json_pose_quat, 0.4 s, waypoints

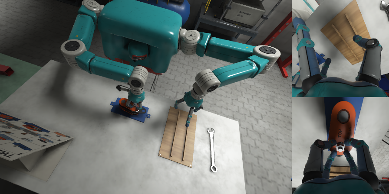R 368 103 82, 0 0 -100, -76 65 0, 30, tips 0 -22 123, 22 0 123, 0 21 123, -22 0 123. L 331 356 136, 0 0 -100, -15 99 0, 82, tips 0 48 123, 92 0 112, 0 -48 123, -95 0 110. Base. Camera 731 187 703, -57 -6 -82, -29 95 13
{"right": {"position": [0.368, 0.103, 0.082], "rotation": [0.000, -0.416, 0.909, 0.002], "gripper": 0.030, "thumb": [0.000, -0.022, 0.123], "index": [0.022, 0.000, 0.123], "middle": [0.000, 0.021, 0.123], "ring": [-0.022, 0.000, 0.123]}, "left": {"position": [0.331, 0.356, 0.136], "rotation": [0.001, 0.075, -0.997, 0.000], "gripper": 0.082, "thumb": [0.000, 0.048, 0.123], "index": [0.092, 0.000, 0.112], "middle": [0.000, -0.048, 0.123], "ring": [-0.095, 0.000, 0.110]}, "base": [0.000, 0.000, 0.000]}

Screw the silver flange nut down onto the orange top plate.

{"right": {"position": [0.368, 0.102, 0.082], "rotation": [0.001, -0.785, 0.620, -0.001], "thumb": [0.000, -0.021, 0.124], "middle": [0.000, 0.022, 0.123]}, "left": {"index": [0.095, 0.000, 0.109], "ring": [-0.097, 0.000, 0.107]}}
